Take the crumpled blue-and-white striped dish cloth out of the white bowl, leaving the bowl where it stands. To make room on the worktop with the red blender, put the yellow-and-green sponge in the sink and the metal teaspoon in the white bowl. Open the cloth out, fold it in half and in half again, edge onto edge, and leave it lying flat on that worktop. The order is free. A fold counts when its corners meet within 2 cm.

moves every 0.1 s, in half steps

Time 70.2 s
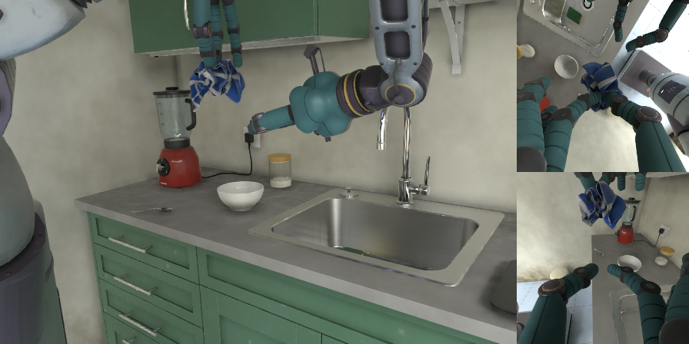C513 R502528492432527568571500571019t500475732i537664707m500522735r463664706e521426366 L473491516500600500486500401001t500516732i537376732m500487736r463376732e378391458

R492460514505506503500 L502492504500466500500
R491462511504506505500 L502492504501466498500
R491460511504506505500 L502492504501466498500
R491460511503508502500 L501492503500468500500
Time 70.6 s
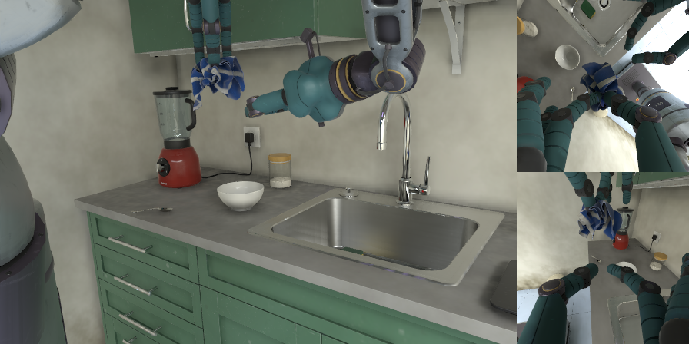C513 R501519495435524572575500567019t500475732i537664707m500522735r463664706e518421363 L474489517500600500513500401001t500516732i537376732m500487736r463376732e380391457

R491460511503508502500 L502492504500468500500
R491460511505506503500 L502492504501466498500
R491460511504506505500 L501492505501466498500
R491462511504506505500 L501492505500466500500
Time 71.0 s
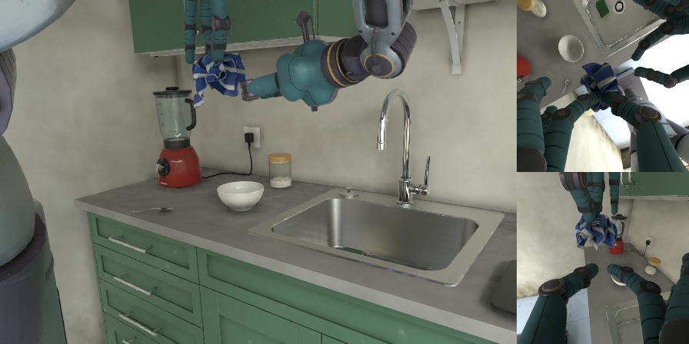C513 R500510498439521576578500563019t500475732i537664707m500522735r463664706e515417360 L475487519500600500538500408001t500516732i537376732m500487736r463376732e382392456

R490464513505506503500 L501492503500468500500
R493464512505506503500 L502492504501470498500
R493470508503504502500 L502494501501476498500
R494482503502504501500 L499496502500484500500
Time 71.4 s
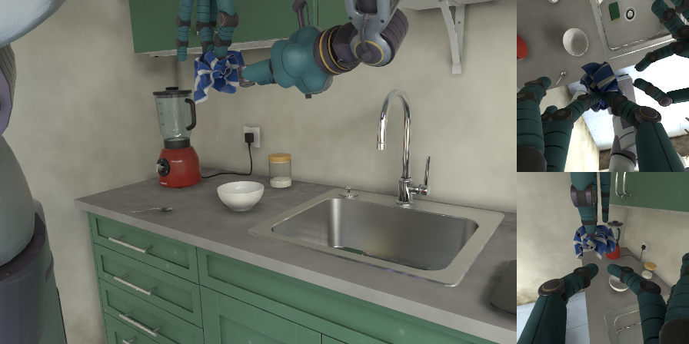C513 R498503501442518579580500559019t500475732i537664707m500522735r463664706e512413358 L475486519500600501557500418000t500516732i537376732m500487736r463376732e384392455

R495492501502502501500
hold
L497500498501500498500
hold
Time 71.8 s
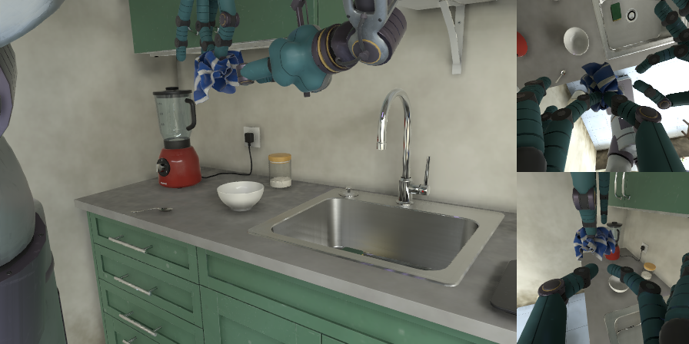C513 R498503501442518580581500559019t500475732i537664707m500522735r463664706e511413357 L476486520500600501559500419000t500516732i537376732m500487736r463376732e384392455

hold
hold
R498502499
L498502499
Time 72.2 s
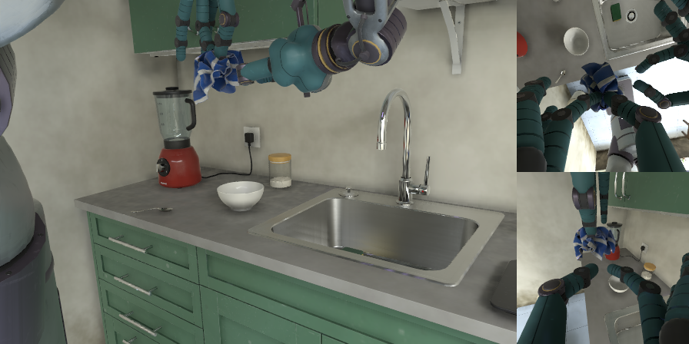C513 R498503501442517580581500559019t500475732i537664707m500522735r463664706e512413357 L475486520500600501558500419000t500516732i537376732m500487736r463376732e384392455

R498502499 L497502501499498502500
hold
L498502499500500500500
hold
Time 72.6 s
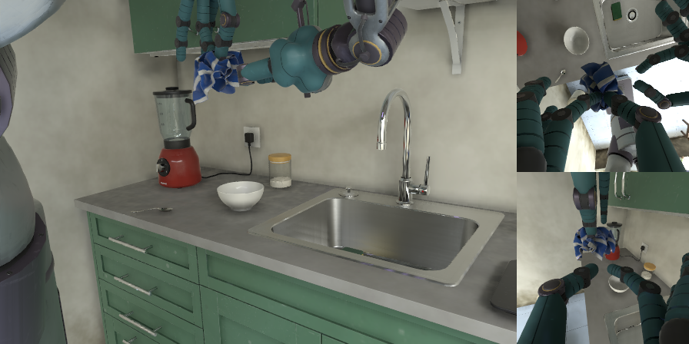C513 R499503501442517580581500559019t500475732i537664707m500522735r463664706e512413357 L476486520500600500559500419000t500516732i537376732m500487736r463376732e385392455

hold
hold
hold
hold
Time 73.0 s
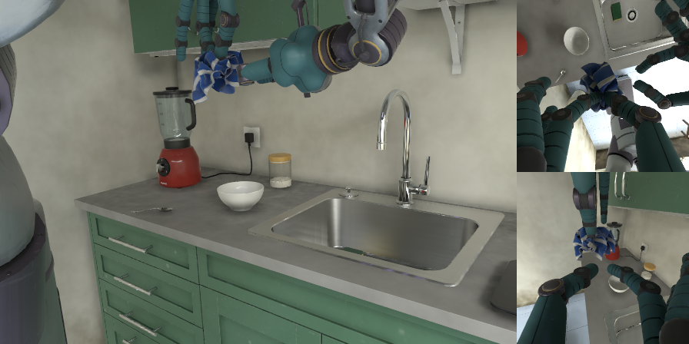C513 R498503501442517580581500559019t500475732i537664707m500522735r463664706e512413357 L476486520500600500559500419000t500516732i537376732m500487736r463376732e384392455

hold
hold
hold
hold
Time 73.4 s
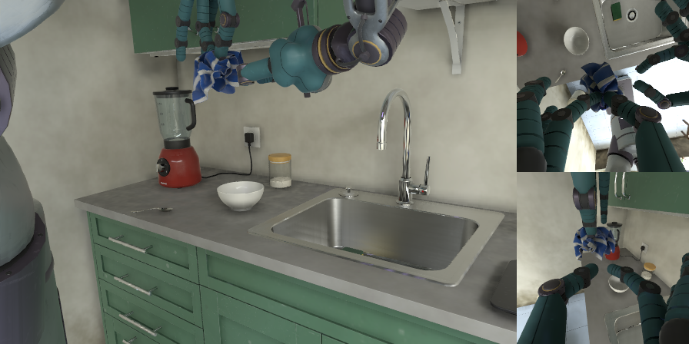C513 R498503501442517580581500559019t500475732i537664707m500522735r463664706e512413357 L476486520500600500559500419000t500516732i537376732m500487736r463376732e384392455

hold
hold
hold
hold
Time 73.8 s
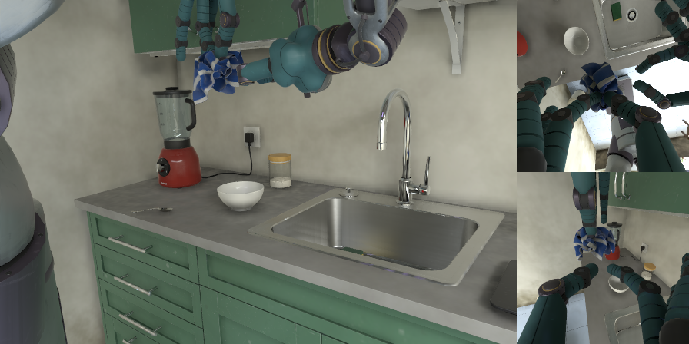C513 R498503501442517580581500559019t500475732i537664707m500522735r463664706e512413357 L476486520500600500559500419000t500516732i537376732m500487736r463376732e384392455

hold
hold
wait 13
R498500503500492500500t500497500m500503500
R498500508502484501500
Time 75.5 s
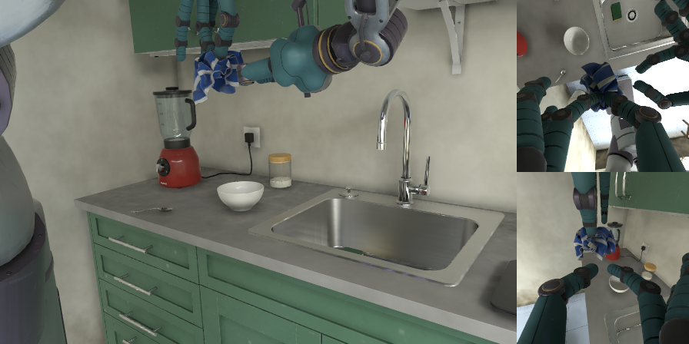C513 R498503501440517578580500561020t500475732i537664707m500523735r463664706e512414358 L475486520500600500559500419000t500516732i537376732m500487736r463376732e384392455

R501502514501476503500t500498500m500502500
R501504517501472503500
R499504521502468504500
R498502522502466504500
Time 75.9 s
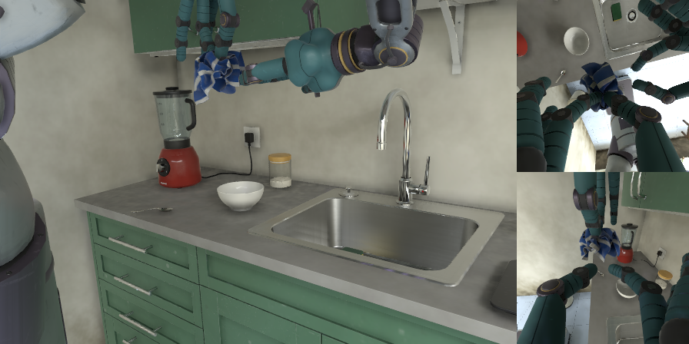C513 R498503504425516564565501576023t500473732i537664707m500525735r463664706e519424370 L476486520500600501559501419000t500516732i537376732m500487736r463376732e384392455

R498502522503466502500
R497500521503466502500
R497500521502468504500
R494502522502470504500
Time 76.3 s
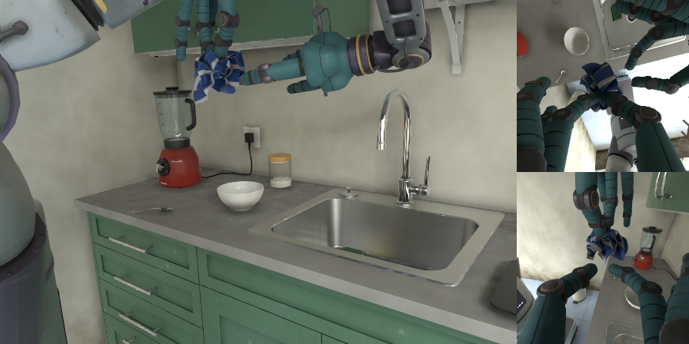C513 R499503508410515542542501591023t500473732i537664707m500525735r463664706e524440387 L476486520500600501559501419000t500516732i537376732m500487736r463376732e384392455

R480502523502476504500
R466502522502484504500
R459500518
R461500512503500502500
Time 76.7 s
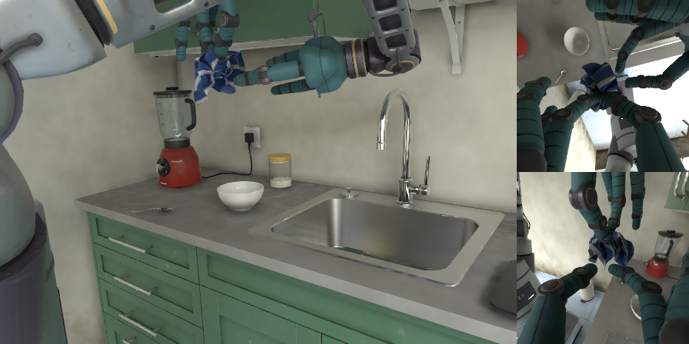C513 R493504512405513528529501596023t500473732i537664707m500525735r463664706e524449398 L476486520500600501559500419000t500516732i537376732m500487736r463376732e384392455

R465498507
R473500507
R484500504
hold
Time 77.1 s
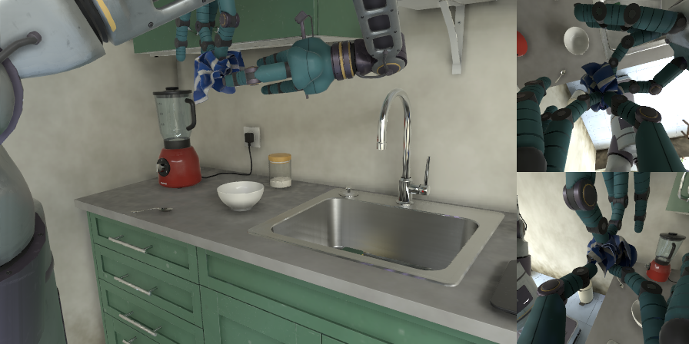C513 R487503514405512529529500596023t500473732i537664707m500525735r463664706e523447398 L475486520500600500559500419000t500516732i537376732m500487736r463376732e384392455

hold
hold
hold
hold
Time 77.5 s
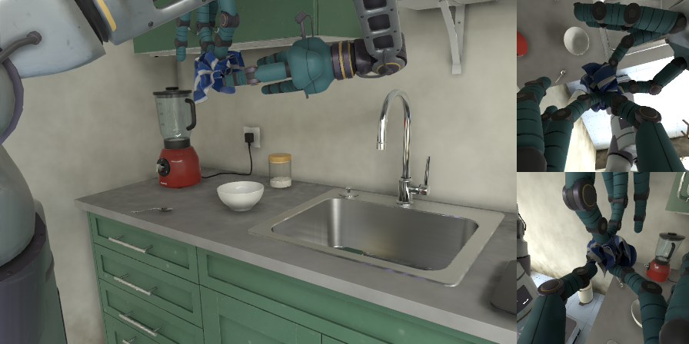C513 R487503514405512529530500596023t500473732i537664707m500525735r463664706e523447398 L476486520500600500559500419000t500516732i537376732m500487736r463376732e384392455

R498500496
R498498496
hold
hold
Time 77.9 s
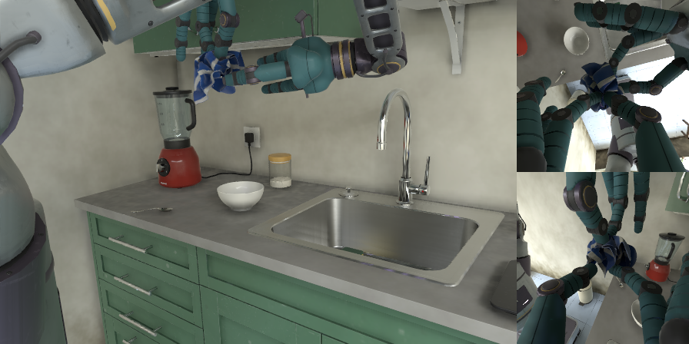C513 R488503514405512529530500595023t500473732i537664707m500525735r463664706e523446398 L476486520500600500559500419000t500516732i537376732m500487736r463376732e384392455

hold
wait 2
Rt500505500m500495500
hold
Rt500505500m500495500
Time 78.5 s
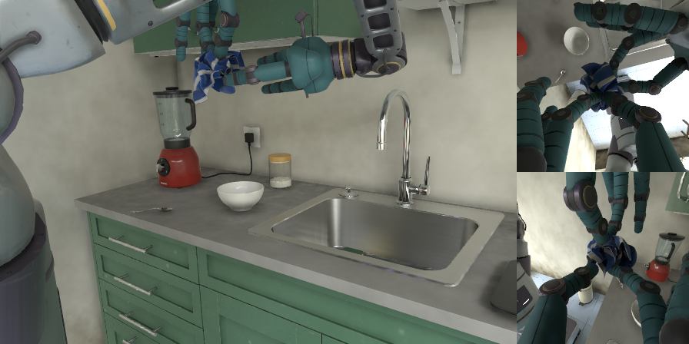C513 R487503514405512529530500596016t500477732i537664707m500521735r463664706e523446398 L476486520500600500559500419000t500516732i537376732m500487736r463376732e384392455

Rt500505500m500495500
Rt500505500m500495500
Rt500505500m500495500
Rt500505500m500494500
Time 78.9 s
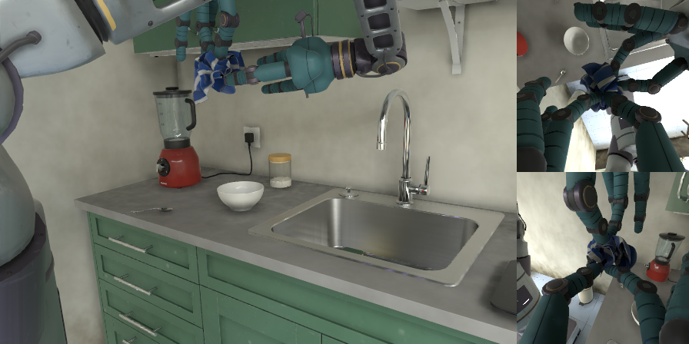C513 R487503514405512529530500596005t500482732i537664707m500515735r463664706e523446398 L476486520500600500559500419000t500516732i537376732m500487736r463376732e384392455

Rt500505500m500495500
Rt500505500m500494500
Rt500505500m500494500
Rt500506499m500493499
Rt500506497m500491496r500499500
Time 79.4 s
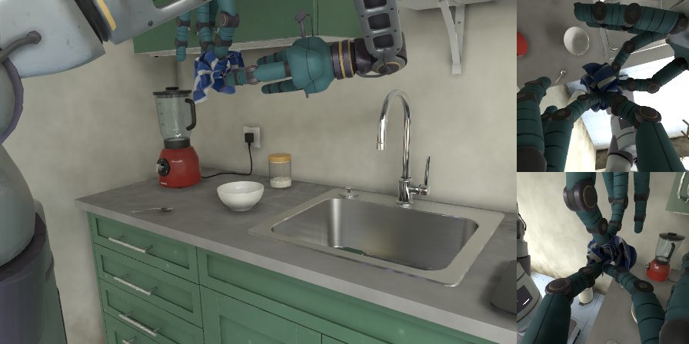C513 R487503514405512529530500596000t500485733i537664707m500512736r463664706e523446398 L476486520500600500559500419000t500516732i537376732m500487736r463376732e384392455

Rt500515493i500493506m500478489r500495504
Rt500523489i500490508m500466482r500490508
Rt500526488i500490508m500462480r500490508
Ri500490508r500490508
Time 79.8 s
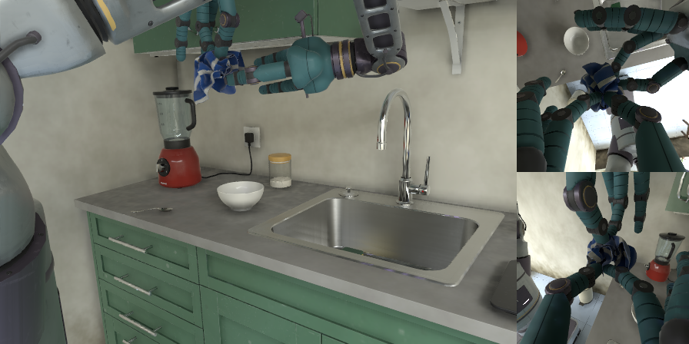C513 R487503514405512529530500596000t500485733i537655714m500512736r463656714e523446398 L476486520500600500559500419000t500516732i537376732m500487736r463376732e384392455

Ri500490507r500490507
Ri500489507r500489507
Ri500489507r500489507
Ri500489507r500489507
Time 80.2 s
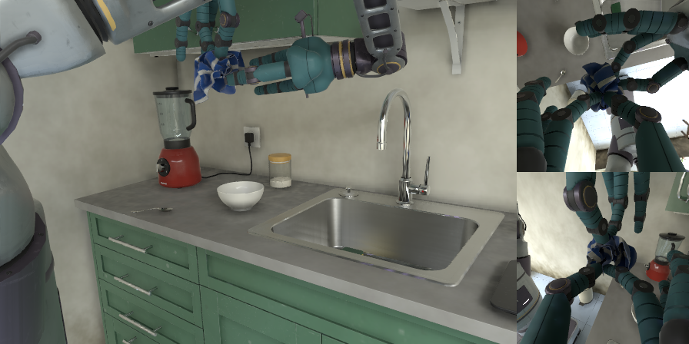C513 R487503514405512529530500596000t500485733i537642723m500512736r463643722e523446398 L476486520500600500559500419000t500516732i537376732m500487736r463376732e384392455

Ri500489506r500489506
Ri500489506r500489506
Ri500492504r500489506
Ri500492503r500492504
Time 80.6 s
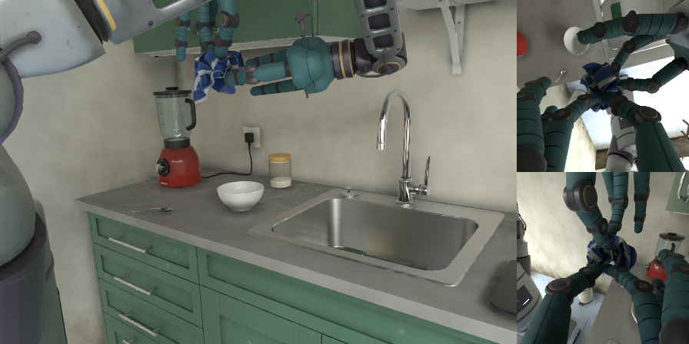C513 R487503514405512529530500596000t500485733i537630730m500512736r463630730e523446398 L476486520500600500559500419000t500516732i537376732m500487736r463376732e384392455

Ri500495502
hold
Rr500499500 Lm500534482
Lt500488496i500495498m500524489r500495498
Lt500525509i500483492m500485505r500483491
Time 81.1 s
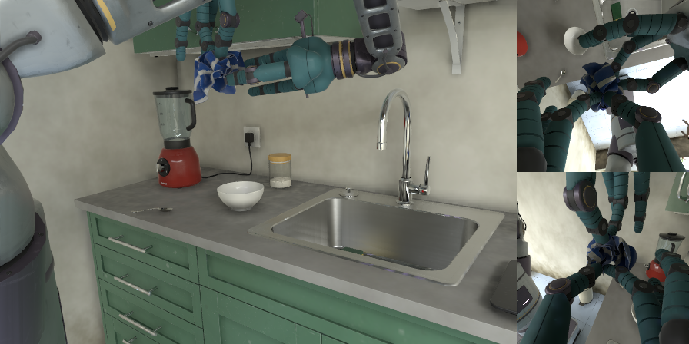C513 R487503514405512529530500596000t500486733i537625732m500512736r463624732e523446398 L476486520500600500559500419001t500517733i537373731m500487736r463373731e384392455

Lt500564511i500478488m500434508r500473485
Lt500595500i500473483m500406502r500471481
Lt500579493i500477483m500420495r500476483
Rt500525488 Lt500541492i500483487m500455491
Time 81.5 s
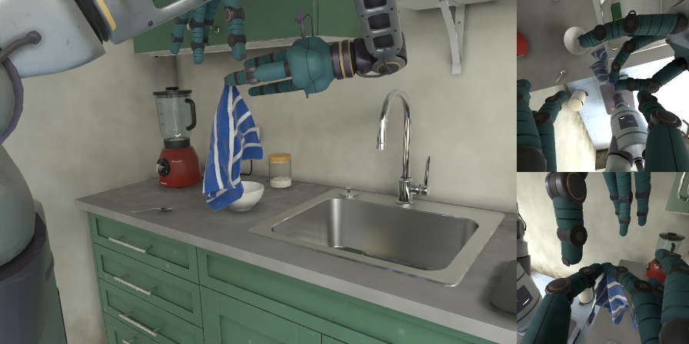C513 R487503514405512529530500596000t500486733i537625732m500512736r463624732e523446398 L476486520500600500559500419179t500604738i537343712m500397739r463340710e384392455

Lt500522493i500490492m500479494r500493494
Lt500510496
Lt500509496i500499499m500496498
Lt500506498
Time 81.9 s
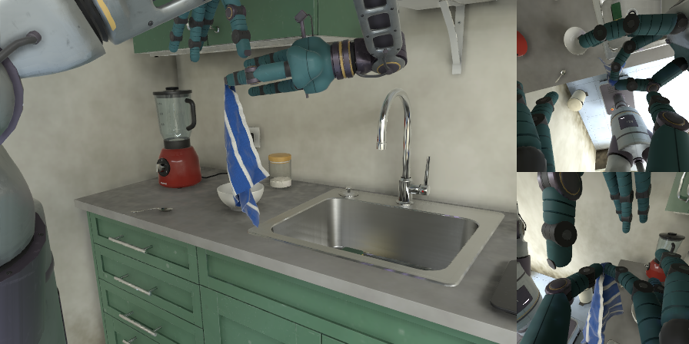C513 R487503514405512529530500596000t500486733i537625732m500512736r463624732e523446398 L476486520500600500559500419202t500617733i537336707m500384735r463336707e384392455

Lt500505498
L491502504500502500500t500492500m500504500
L476504516500506500500t500487500m500510500
L457506533500512500500t500488500m500511500
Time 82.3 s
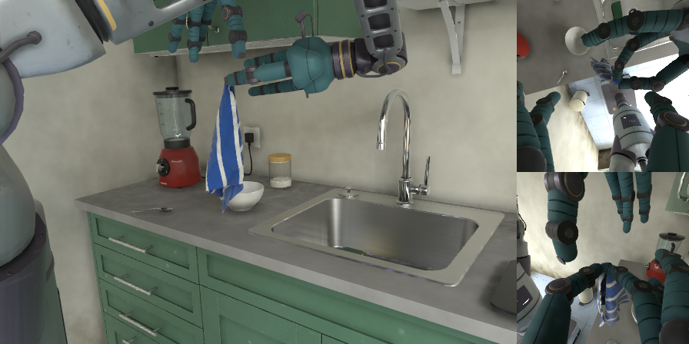C513 R488503514405512529530500596000t500486733i537625732m500512736r463624732e523446398 L473486522500600501556501417190t500609733i537336707m500391735r463336707e383392455

L438508547498518499500t500492499m500511499
R497498498499500497500 L425514556498520499500t500494499m500511499
R497490498496500491500 L422524561500522500500t500494500m500511500
R499480497494502483500 L423534559500520500500t500494500m500512500
